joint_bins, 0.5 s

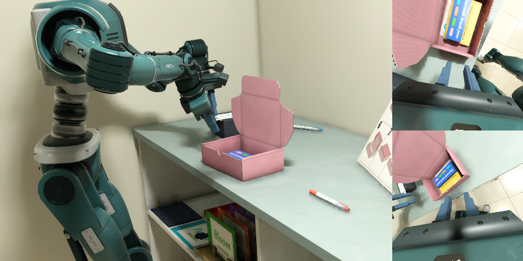R joints 70 71 -88 136 62 -51 70, 380 -168 982, 37 41 -83, 9 -91 -41, 30. L joints 38 33 -47 121 54 -101 3, 388 102 950, 13 -21 -97, -87 -50 -1, 30. Torso joints 463. Base. Camera 287 -1594 1338, 3 97 -25, 100 -5 -8

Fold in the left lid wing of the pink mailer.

128 128 128 128 128 128 128 69 128 128 128 128 128 128 128 68 128 130 72 154
